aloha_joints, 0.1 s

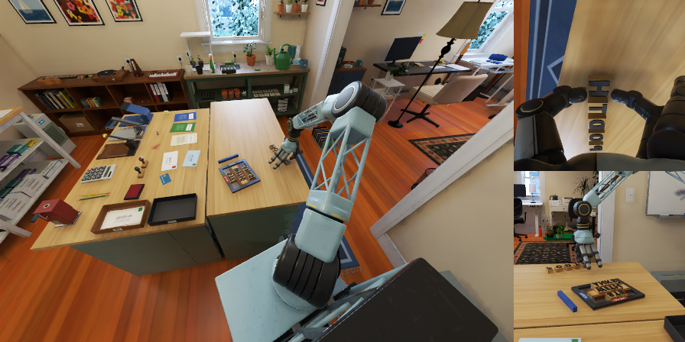R joints 56 56 33 88 -33 48 -104, 677 -407 25, -1 6 -100, -5 100 6, 38, tips 0 -32 157, 30 124 158, 0 29 161, -30 122 160. Torso joints 554. Camera 11 167 845, 60 -31 -74, -45 -89 0
[0.971, 0.970, 0.573, 1.539, -0.573, 0.846, -1.816, 0.25, 0.000, -0.032, 0.157, 0.030, 0.124, 0.158, 0.000, 0.029, 0.161, -0.030, 0.122, 0.160, 0.554]

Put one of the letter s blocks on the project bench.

[0.976, 0.951, 0.581, 1.542, -0.564, 0.863, -1.821, 0.25, 0.000, -0.032, 0.157, 0.030, 0.124, 0.157, 0.000, 0.030, 0.160, -0.030, 0.125, 0.156, 0.555]
